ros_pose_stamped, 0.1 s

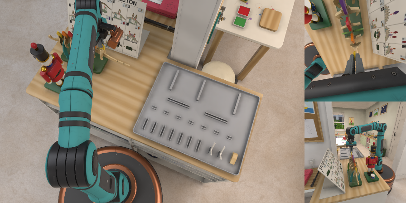R 609 255 232, -1 0 -100, 100 1 -1, 5. Base. Camera 136 -189 1146, 32 13 -94, 39 -92 1
pose: {position: {x: 0.6095, y: 0.2550, z: 0.2321}, orientation: {x: -0.703, y: -0.711, z: 0.003, w: 0.000}}
gripper: {position: 0.0049}
base: {forward: 0.0000, left: 0.0000, turn_left: 0.000}

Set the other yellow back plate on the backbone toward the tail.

pose: {position: {x: 0.6146, y: 0.2719, z: 0.2215}, orientation: {x: -0.703, y: -0.711, z: 0.000, w: -0.001}}
gripper: {position: 0.0000}
